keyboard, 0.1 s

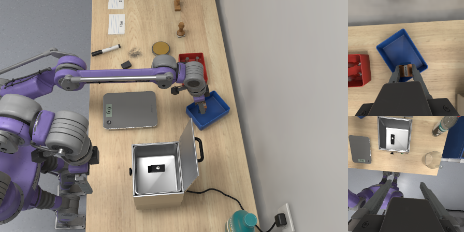R -179 859 288, 0 100 0, 9 0 -100, 80. L 164 1196 681, 23 97 3, 13 0 -99, 30. Camera 1272, 4 88 47, 100 -4 0

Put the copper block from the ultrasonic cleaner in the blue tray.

L> f11 x30
